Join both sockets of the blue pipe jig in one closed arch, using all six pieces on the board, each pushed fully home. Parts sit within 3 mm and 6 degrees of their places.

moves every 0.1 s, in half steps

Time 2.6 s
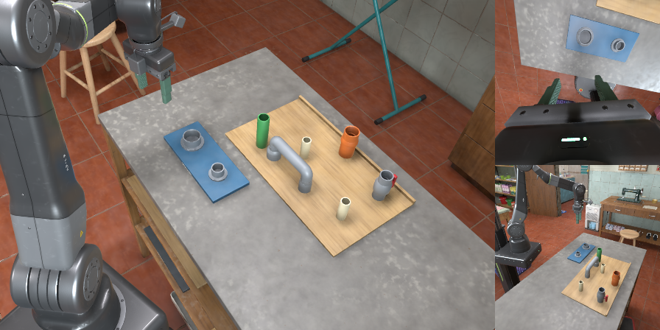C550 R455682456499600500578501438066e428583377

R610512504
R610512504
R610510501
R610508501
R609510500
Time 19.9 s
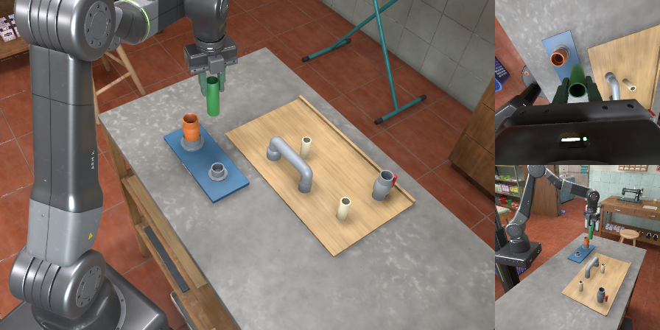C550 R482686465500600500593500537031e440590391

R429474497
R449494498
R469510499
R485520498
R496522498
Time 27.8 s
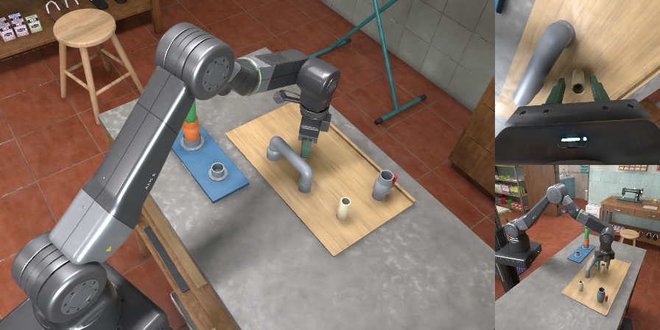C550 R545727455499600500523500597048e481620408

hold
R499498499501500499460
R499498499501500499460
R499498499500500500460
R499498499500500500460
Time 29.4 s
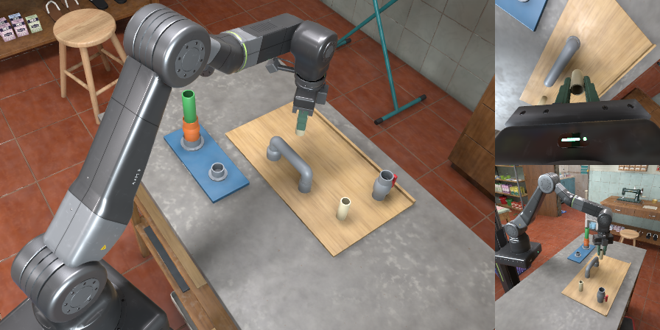C550 R539702454500600501525499597024e471605399

R417462476499504501500
R406480473
R401500470500504500500
R401518470
R403524470499504501500
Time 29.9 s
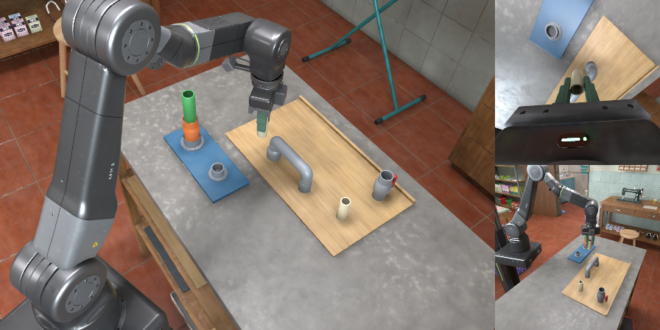C550 R515697446500600500528500596024e455592389

R409526470499504501500
R413530471500504500500
R422534475
R441538481
R464540487
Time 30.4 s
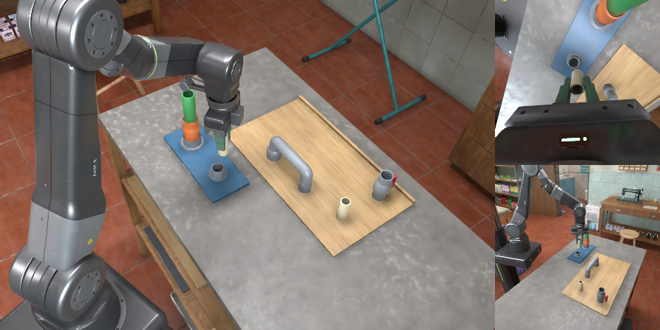C550 R490707439500600500531500595024e445588385

R483534494
R494524497
R499512499
R499502499
hold
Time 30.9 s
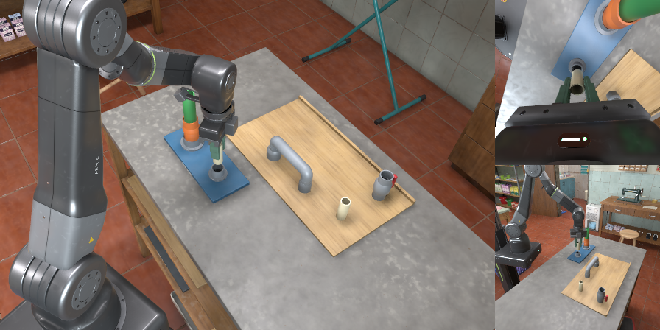C550 R488713438500600500531500595024e445589388

hold
hold
hold
hold
R500500497
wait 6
R499508499
R499518499
R499520499
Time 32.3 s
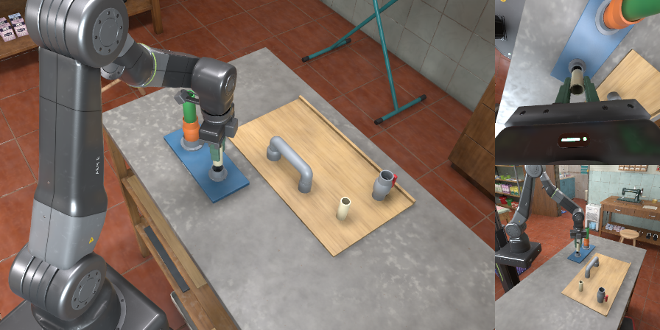C550 R488715438500600500531500595024e446590389

R500518497
R499514496
R497510497
R499508499
R501510499
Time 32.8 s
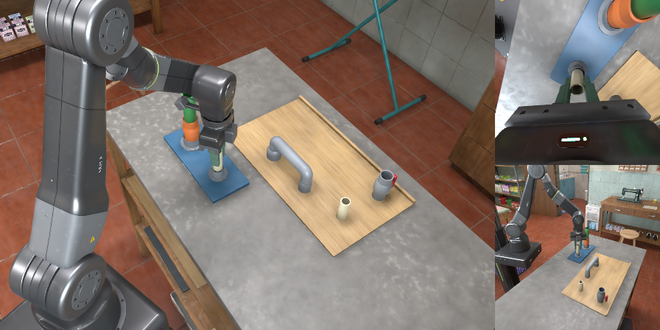C550 R488719438500600500531500595024e447591392

R500512497
R500514497
R500510497
hold
hold
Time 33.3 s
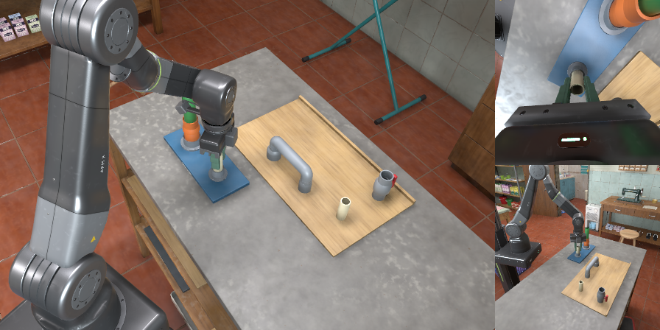C550 R488722438500600500531500595024e448593393

R499504499
R499512499
R499514499
R499512499
R500508497
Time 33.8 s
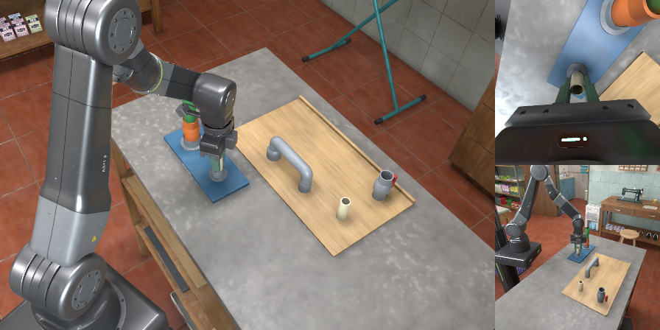C550 R488724438500600500531500595024e449594395

R500510497500500500524
hold
hold
hold
hold
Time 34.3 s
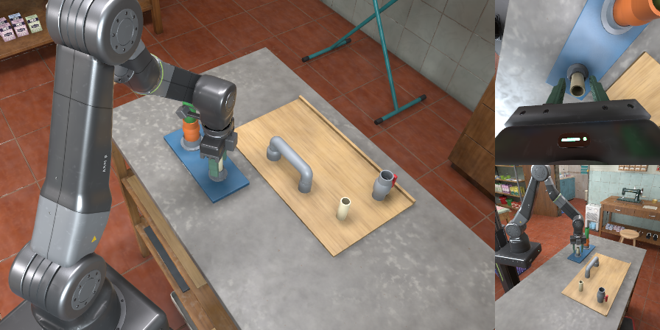C550 R488725438500600500531500595046e449594396

hold
R497494497
R500480497
R503462497
R513452496
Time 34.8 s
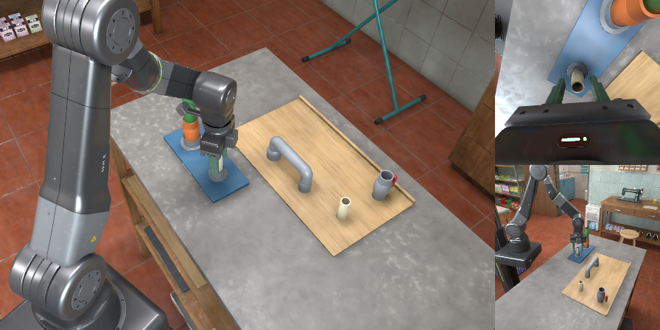C550 R489722438500600500531500595048e448592393

R527448497500500500511
R555450492
R580456486
R597466484
R604472483
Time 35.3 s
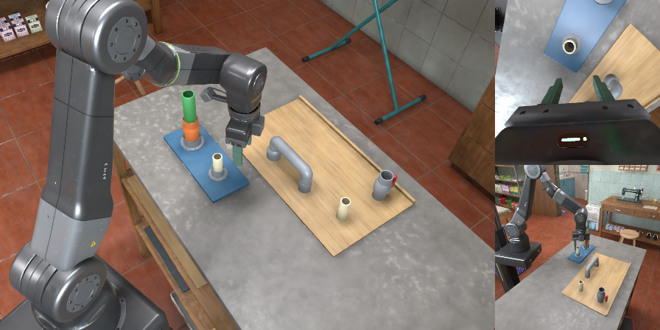C550 R506709435500600500531500595059e454591388

R605476484
R602480484
R604484485
R605488484
R607490485
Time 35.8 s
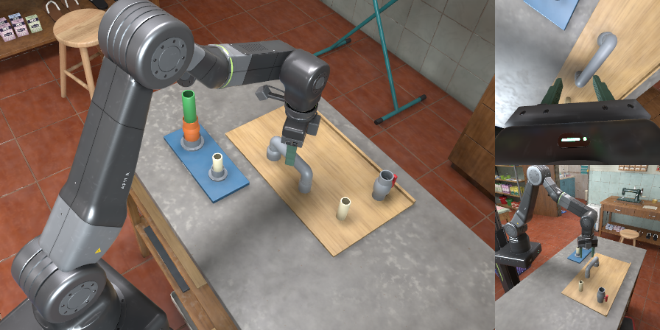C550 R536704431500600500531501595059e469598388

R607490485
R610490483
R610492480
R607496480
R604498483
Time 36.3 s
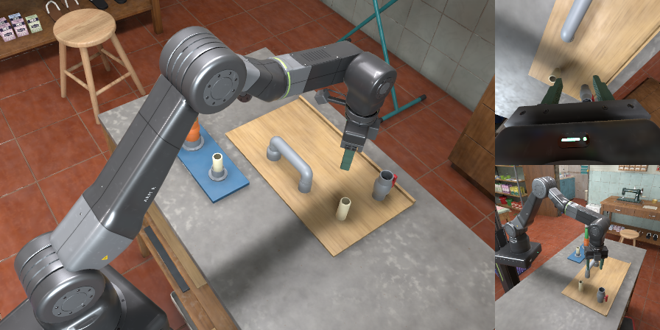C550 R567702427500600499531501595059e488612390

R598502485
R590508488
R568514491
R546520493
R521522497
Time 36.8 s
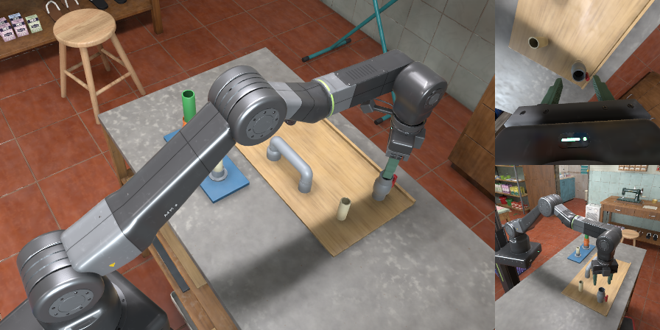C550 R589706424500600499531501595059e503630392

R504520499
R497510500
hold
hold
hold
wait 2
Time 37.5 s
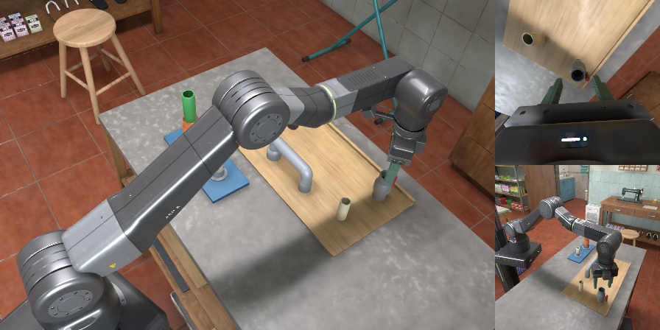C550 R590709424500600500531500595059e504632392

R494498500
hold
R496496501
hold
R497498500
R497500500
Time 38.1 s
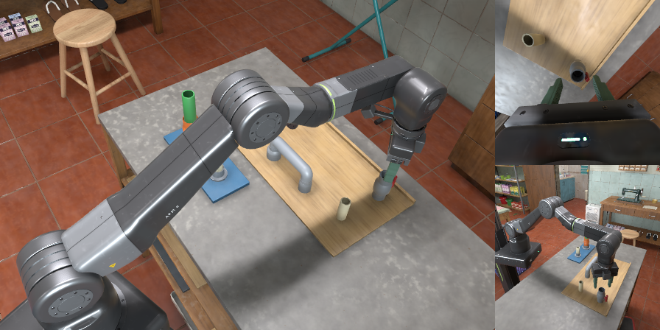C550 R589709424500600500531500595059e504631392

R497510500
R497520500
R497528500
R497532500
R497530500
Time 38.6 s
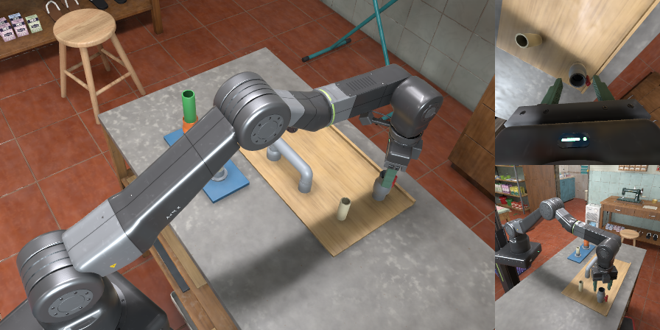C550 R589715424500600499531501595059e505633393

R497526500
R497516500
R497508500
hold
hold
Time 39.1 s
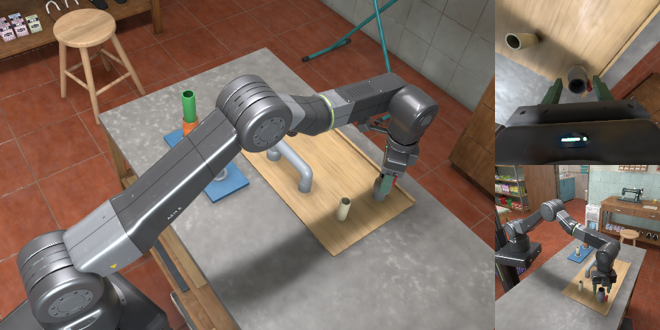C550 R589720424500600499531501595059e506635393

R497496500500500500460
R497496500500500500460
R497498500500500500460
hold
R497498500501500499460
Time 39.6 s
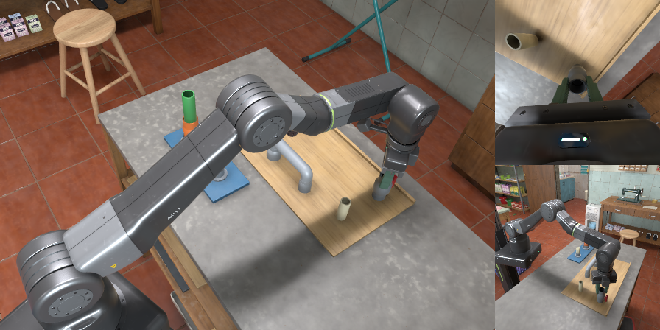C550 R589720424500600500531500595032e506635393

R497498500501500499490
R499494499500500500490
R500480500500500500490
R497462500500502500500
R483442502500508500500
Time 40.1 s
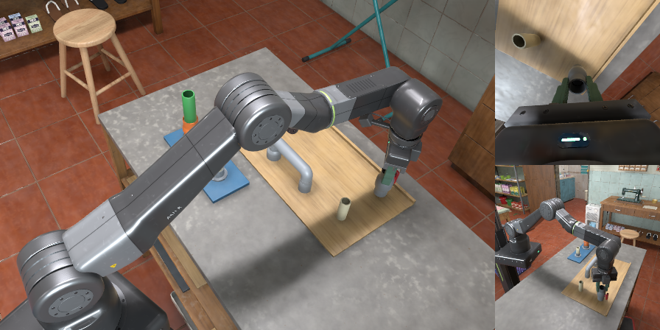C550 R589714424500600500533500595032e505633393

R469434505500518500500
R460442504500526500500
R457456504500534500500
R460468504500538500500
R462474503499538501500
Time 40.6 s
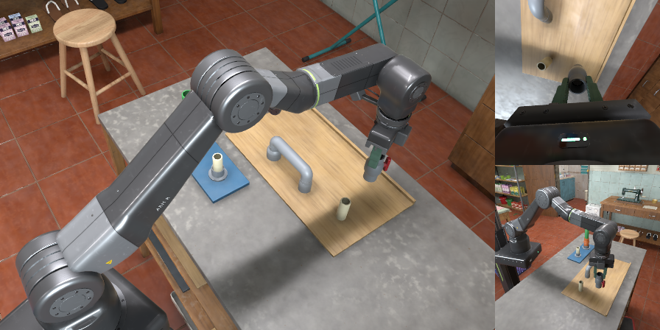C550 R579702425500600500559500581032e496621391

R460478504499538501500
R457478507500536500500
R457478507500536500500
R457480504500538500500
R460482504500538500500
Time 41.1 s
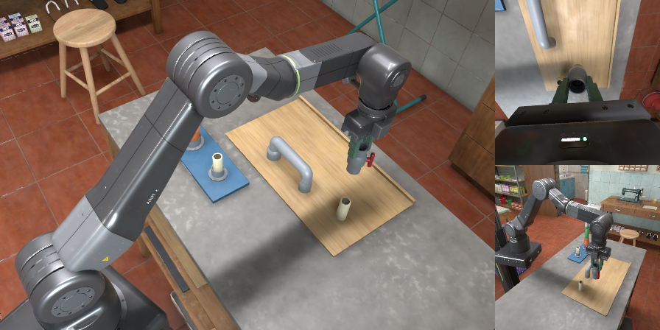C550 R568697427500600500584500554032e488612390

R459484503500538500500
R456484503500536500500
R456484503500536500500
R457486504500538500500
R459488506500538500500
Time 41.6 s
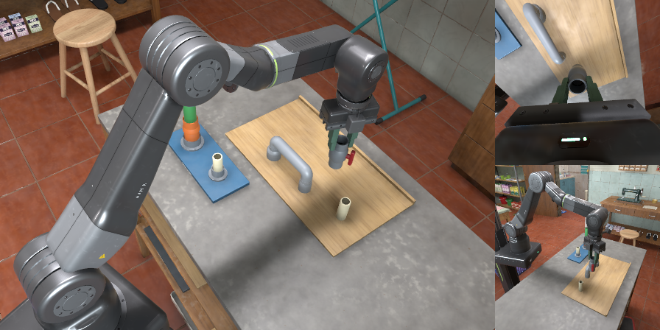C550 R556693428500600500598500520032e480604388

R457486507500536500500
R457488507500536500500
R456488505500538500500
R456488505500538500500
R456488508500536500500
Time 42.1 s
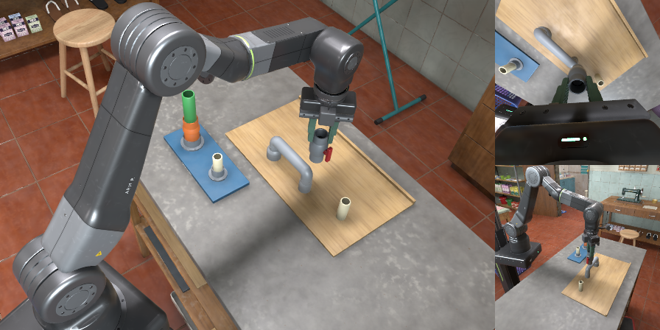C550 R546690430500600500599500488032e472598386

R457490507500536500500
R457492504501538501500
R457490504501538501500
R456492505500538500500
R456492505500538500500
